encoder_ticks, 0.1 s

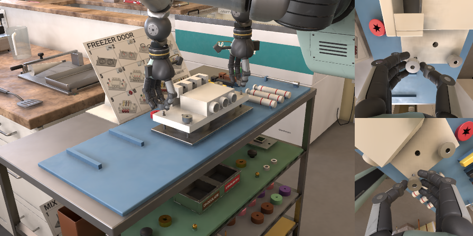R joints 115 29 -128 120 -58 7 -145, 446 -150 125, 0 0 -100, 78 -63 0, 25, tips 0 -21 145, 23 17 145, 0 21 147, -23 17 146. L joints 101 27 -114 96 -70 7 153, 544 140 113, 0 0 -100, -100 9 0, 24, tips 0 20 144, 23 -17 145, 0 -22 147, -23 -18 145. Torso joints 852. Base. Camera -231 930 566, 61 -67 -42, -75 -66 -4
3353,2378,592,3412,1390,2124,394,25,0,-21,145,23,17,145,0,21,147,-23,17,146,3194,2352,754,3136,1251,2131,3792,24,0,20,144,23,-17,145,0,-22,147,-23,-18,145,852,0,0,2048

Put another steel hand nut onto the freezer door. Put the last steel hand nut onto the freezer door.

3347,2373,582,3405,1400,2119,318,10,0,-16,143,23,17,146,0,16,145,-23,17,145,3194,2351,754,3136,1251,2131,3793,9,0,15,143,23,-17,145,0,-16,145,-23,-18,145,852,0,0,2048
